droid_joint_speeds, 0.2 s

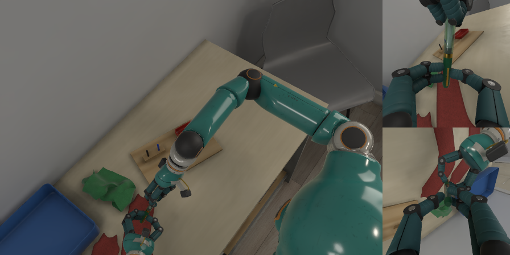R joints 114 39 -65 100 -99 70 -160, 512 116 967, 26 46 -85, 30 80 53, 4, tips 0 -11 145, 12 10 147, -12 9 146. L joints 39 41 5 110 -90 64 -156, 539 153 891, 41 -85 -34, -88 -27 -40, 7, tips 0 13 129, 12 -11 130, -12 -11 130. Torso joints 390. Base. Camera 182 417 2010, 29 -46 -84, -88 -48 -4

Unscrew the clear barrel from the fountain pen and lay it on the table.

[0.01, 0.00, 0.00, -0.02, 0.03, 0.01, -0.17, 0.97, 0.000, -0.030, 0.012, 0.000, 0.025, 0.010, 0.000, 0.013, 0.005, 0.00, 0.00, 0.00, 0.00, 0.00, 0.00, 0.00, 1.00, 0.000, 0.000, 0.000, 0.000, 0.000, 0.000, 0.000, 0.000, 0.000, 0.000, 0.000, 0.000, 0.00]
